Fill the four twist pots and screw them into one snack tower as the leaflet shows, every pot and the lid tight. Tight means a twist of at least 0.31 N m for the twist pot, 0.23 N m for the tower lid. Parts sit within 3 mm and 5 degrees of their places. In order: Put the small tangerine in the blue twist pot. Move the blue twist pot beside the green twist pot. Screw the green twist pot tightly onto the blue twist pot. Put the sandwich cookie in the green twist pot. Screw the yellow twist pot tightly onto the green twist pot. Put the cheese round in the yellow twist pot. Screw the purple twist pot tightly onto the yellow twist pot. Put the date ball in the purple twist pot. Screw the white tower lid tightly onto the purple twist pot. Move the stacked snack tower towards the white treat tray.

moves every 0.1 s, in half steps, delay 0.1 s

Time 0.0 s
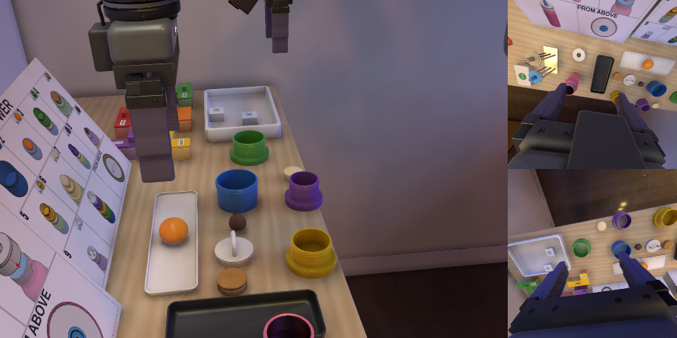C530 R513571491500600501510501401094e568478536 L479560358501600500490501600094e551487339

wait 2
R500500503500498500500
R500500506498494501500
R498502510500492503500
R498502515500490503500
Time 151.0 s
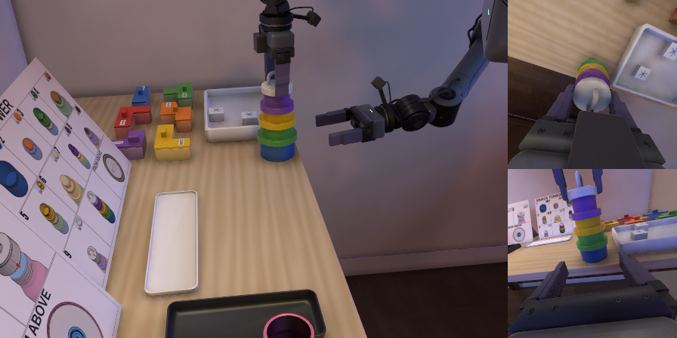C530 R539628512402509481481500598094e657592573 L513602507501600500475501597066e526489445

L500494500
L500488500
L499484498
L497480497
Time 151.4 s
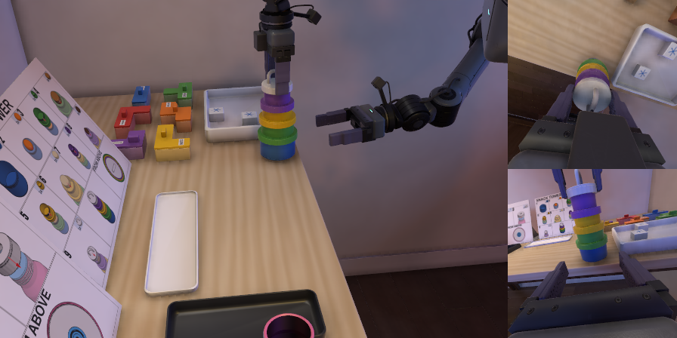C530 R539628512402509481481500598094e657592573 L513600507501600500475501597066e527488444

L495478497
L496486498
hold
hold
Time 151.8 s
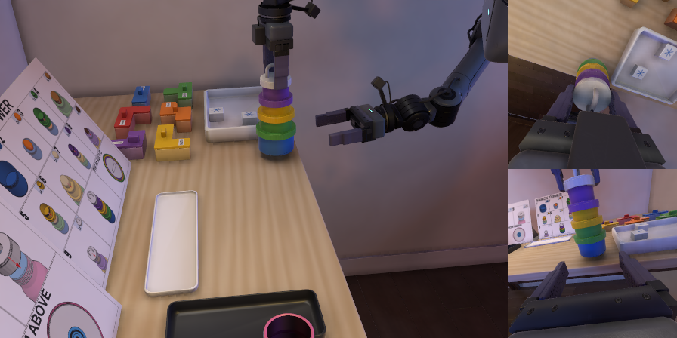C530 R539628512402509481481500598094e657592573 L512597506501600500475501597066e527486443

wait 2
L496498493500498500500
L493496482
L485494471500496500500
L480494462500492500500
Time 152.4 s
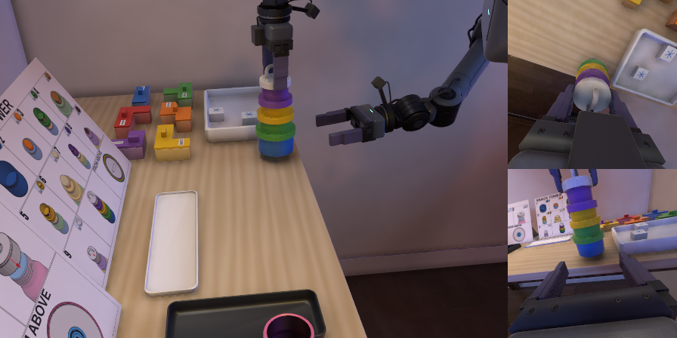C530 R539628512402509481481500598094e657592573 L512597504501600500474501596066e526485441

L480494456500492500500
L479494452500492500500
L478496450500492500500e481504453
L478498450499492498500
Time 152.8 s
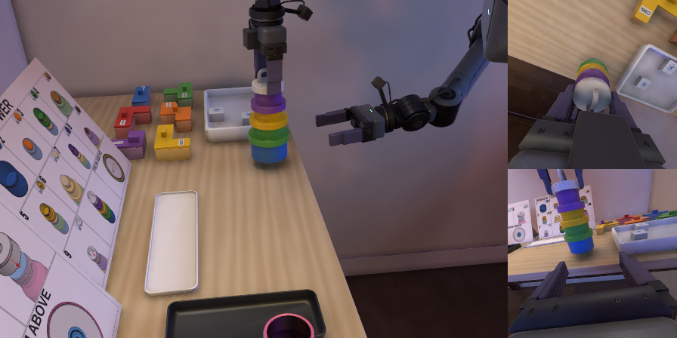C530 R539628512402509481481500598094e657592573 L507596493501600500467500594066e522484430

L478500450499492498500e482510452
L477498449500492500500e480514446
L476496444500490500500
L473496441500490500500
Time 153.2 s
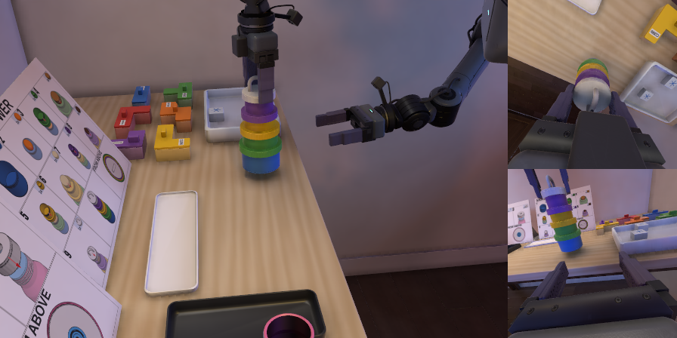C530 R539628512402509481481500598094e657592573 L502596483502600500462501593066e519486421

L473500439498492501500e487514440
L475502437498492501500
L477504437500490500500e491516441
L477502443500490500500e490524440
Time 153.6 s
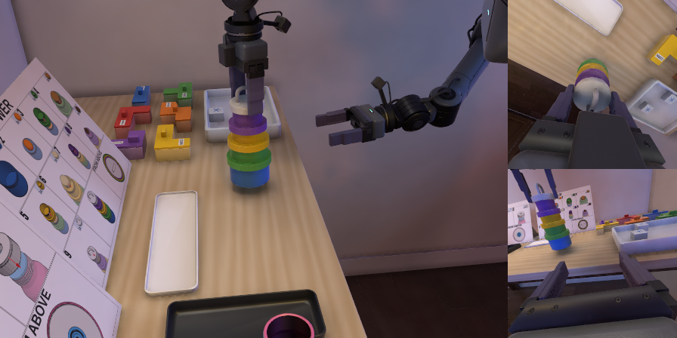C530 R539628512402509481481500598094e657592573 L496597468501600500455501589066e516489405

L482504452499494498500
L485504465500496500500
L489506478
L494506490
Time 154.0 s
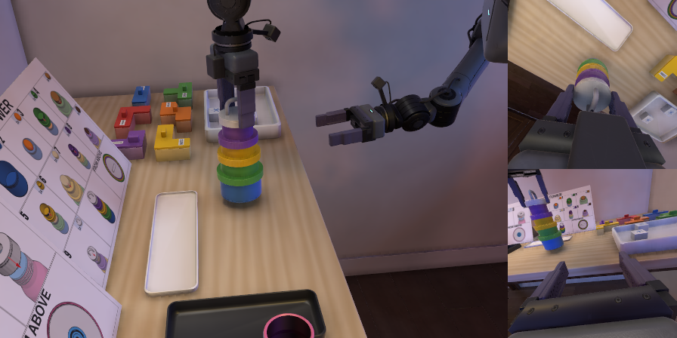C530 R539628512402509481481500598094e657592573 L493598459502600500451501587066e516492398

L497506497
L497508500
L499510498
L499510498
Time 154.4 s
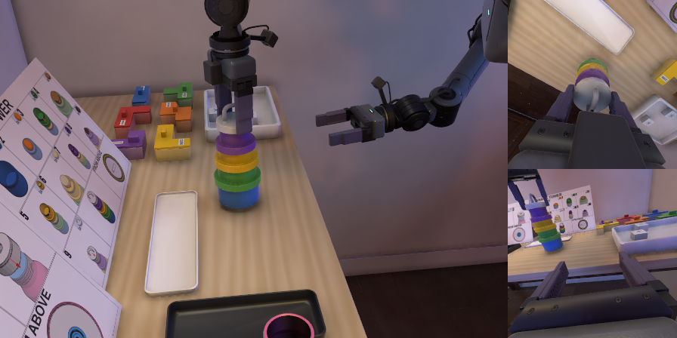C530 R539628512402509481481500598094e657592573 L492600457502600500451501587066e515493397

L499508498
L499504498
L500502500
L500500500
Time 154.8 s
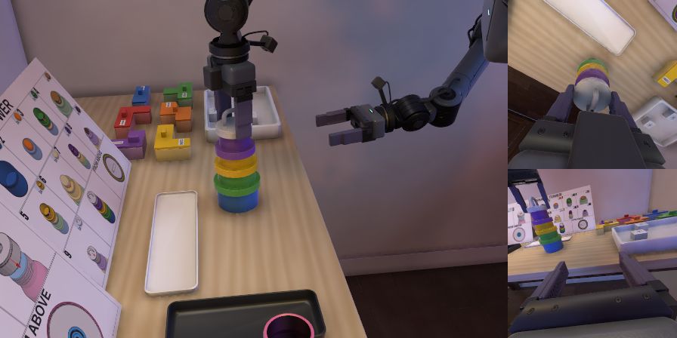C530 R539628512402509481481500598094e657592573 L492602457501600500451501587066e515494397

hold
hold
hold
hold
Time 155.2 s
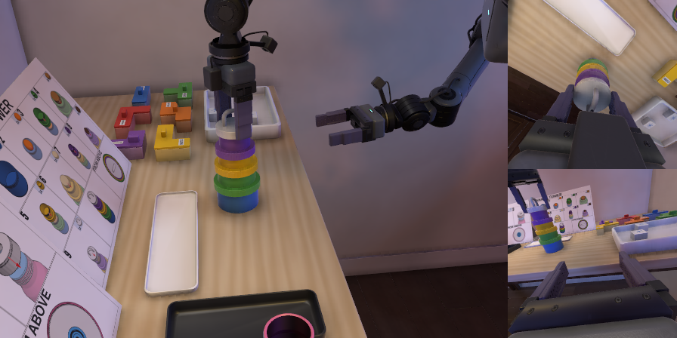C530 R539628512402509481481500598094e657592573 L492602457501600500451501587066e515494397

L500500500500500500528
hold
hold
hold
hold
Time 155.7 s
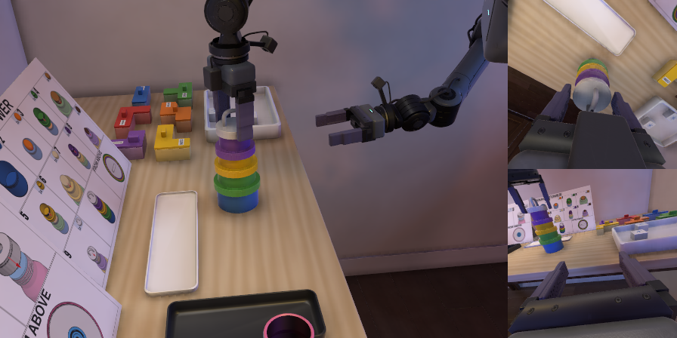C530 R539628512402509481481500598094e657592573 L492602457501600500451501587091e515494397

hold
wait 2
L500494500
L500488500
L500478500
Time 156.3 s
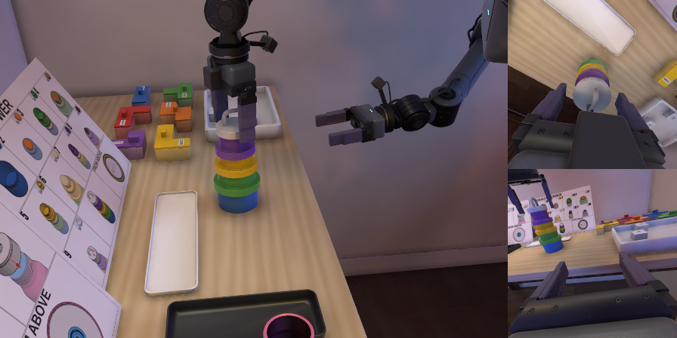C530 R539628512402509481481500598094e657592573 L492601457501600500451501587094e515494397

L500468500
L500458500
L500452500
L498446504
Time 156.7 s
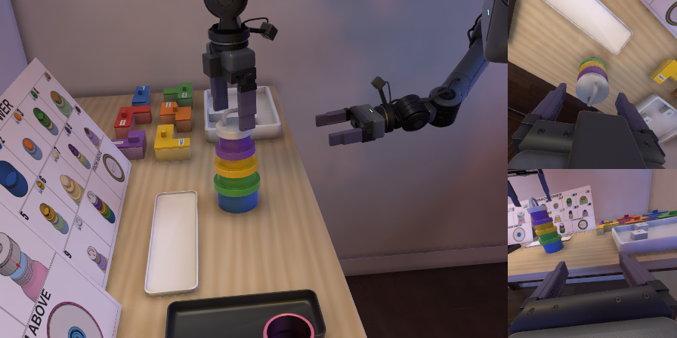C530 R539628512402509481481500598094e657592573 L492595457501600500451501587094e517491395

L499442508
L501442523
L503446540
L504454550
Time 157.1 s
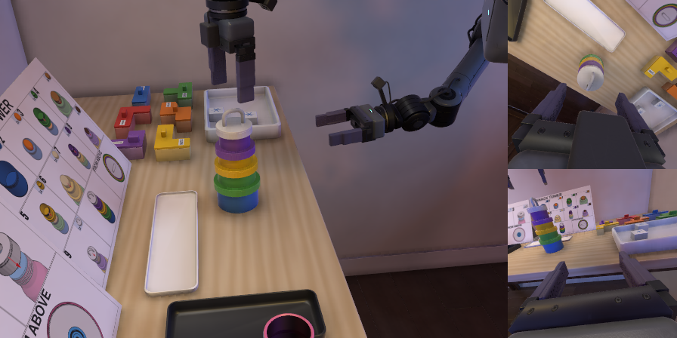C530 R539628512402508481481500598094e657592573 L492580461501600500451500587094e520483398

L502458554
L503466561
L504474571
L502482572
